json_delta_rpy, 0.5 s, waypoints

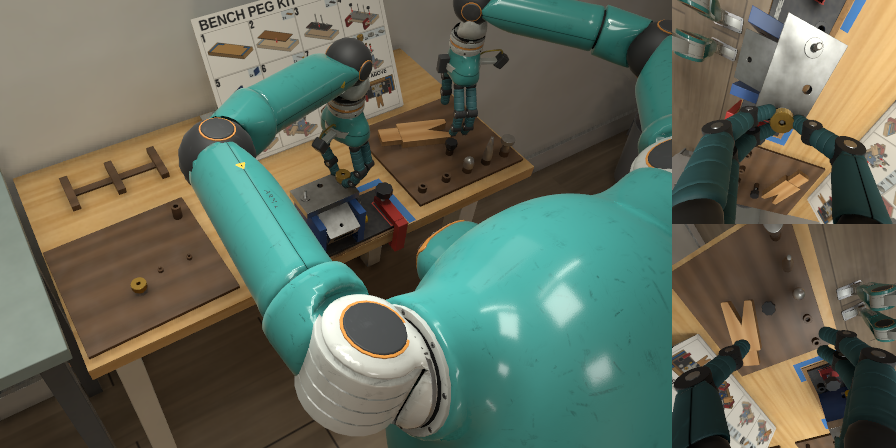R 515 -307 142, 0 0 -100, -93 38 0, 76, tips 0 -47 146, 12 46 147, -12 46 147. L 496 -43 127, 0 0 -100, 94 34 0, 15, tips 0 16 145, 12 -17 146, -12 -15 146. Base. Camera -182 425 934, 54 -37 -75, -53 -85 3

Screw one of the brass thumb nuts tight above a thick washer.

{"right": {"position": {"x": -0.2, "y": 0.0, "z": 0.0}, "grip": 0.61, "thumb": {"thumb_x": 0.0, "thumb_y": 0.4, "thumb_z": 0.0}, "index": {"index_x": 0.0, "index_y": 0.3, "index_z": 0.0}}, "left": {"position": {"x": -1.0, "y": -2.4, "z": 1.0}, "rotation": {"roll": 0.3, "pitch": -0.2, "yaw": -59.1}, "grip": 0.00, "thumb": {"thumb_x": 0.0, "thumb_y": -21.1, "thumb_z": -10.0}, "index": {"index_x": 0.0, "index_y": 16.8, "index_z": -6.9}, "middle": {"middle_x": 0.0, "middle_y": 16.0, "middle_z": -6.0}}, "base": {"forward": -0.1, "left": 0.0, "turn_left": 0.0}}
